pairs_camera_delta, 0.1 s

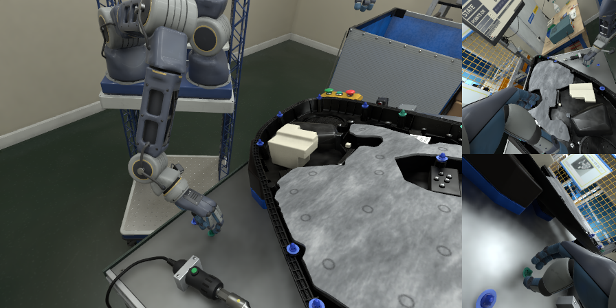R -54 182 683, 18 87 46, 92 1 -39, 23, tips 12 22 104, 20 57 105, 6 57 106, -9 34 56. L 297 -379 668, -9 74 66, -7 -67 74, 81, tips 13 10 103, 18 -89 104, 3 -89 105, -11 -90 102. Camera 1463, 9 -74 -66

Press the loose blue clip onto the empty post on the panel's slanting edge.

R: position x=-20 y=-19 z=+6 rotation rx=+0.4 ry=-0.4 rz=+0.5 grip=+1 thumb thumb_x=+0 thumb_y=+0 thumb_z=+0 index index_x=+0 index_y=+0 index_z=+0 middle middle_x=+0 middle_y=+0 middle_z=+0 ring ring_x=+0 ring_y=+0 ring_z=+0 | L: position x=+0 y=+0 z=+0 rotation rx=-0.1 ry=+0.0 rz=+0.0
